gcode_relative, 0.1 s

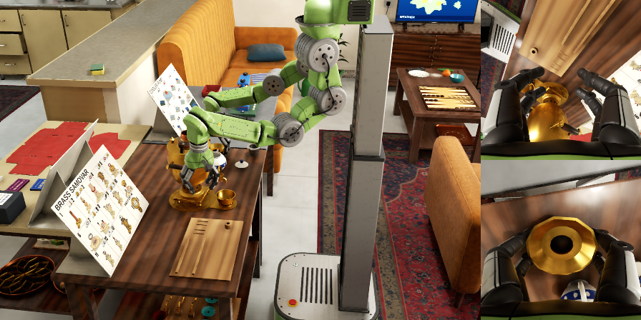R 548 -265 16, -1 0 -100, -99 12 1, 73, tips 18 -47 147, 18 42 147, -18 43 146, -18 -40 146. L 471 352 221, 5 -8 -100, 84 55 0, 50, tips 18 33 147, 18 -33 147, -18 -33 147, -18 33 147. Base. Camera 102 1729 1111, 14 -86 -49, -99 -15 -2

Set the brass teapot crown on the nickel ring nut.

T1 G91 G1 X0.0 Y0.0 Z0.0 A0.0 B0.0 C0.0 S65.4
T1 M100 (thumb) 0.1 -2.6 0.0
T1 M100 (index) 0.0 2.2 -0.2
T1 M100 (middle) 0.0 2.5 -0.3
T1 M100 (ring) 0.0 -1.8 0.0
T2 G91 G1 X0.0 Y0.0 Z0.0 A0.0 B0.0 C0.0 S49.5
